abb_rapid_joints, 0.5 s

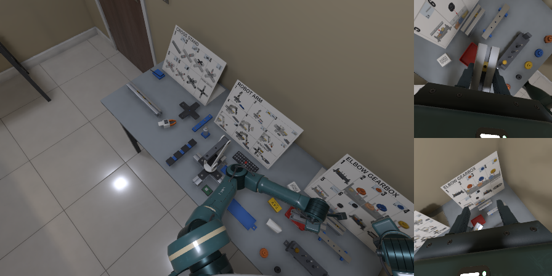R joints 102 11 -68 85 -122 103 68, 560 -18 484, 66 -4 -75, -7 -100 0, 60. L joints 59 28 -54 105 -123 96 12, 499 81 229, 29 -21 -93, -73 -68 -7, 40. Torso joints 465. Base. Camera 30 201 1158, 25 38 -89, 89 -46 5
T_ROB_R: MoveAbsJ [102.0,11.2,-68.0,85.0,-121.5,103.5,68.0], vmax, fine, tool0;
T_ROB_R: g_MoveTo 60.4;
T_ROB_L: MoveAbsJ [58.9,28.3,-53.6,105.0,-122.5,95.7,12.3], vmax, fine, tool0;
T_ROB_L: g_MoveTo 39.8;
Set_torso [465.0];
Set_base [0.0,0.0,0.0];

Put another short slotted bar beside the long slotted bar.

T_ROB_R: MoveAbsJ [102.1,11.2,-68.0,85.0,-121.5,103.6,68.0], vmax, fine, tool0;
T_ROB_L: MoveAbsJ [78.3,41.9,-57.2,114.8,-109.9,102.5,36.2], vmax, fine, tool0;
T_ROB_L: g_MoveTo 25.7;
Set_base [0.0,-0.1,0.0];
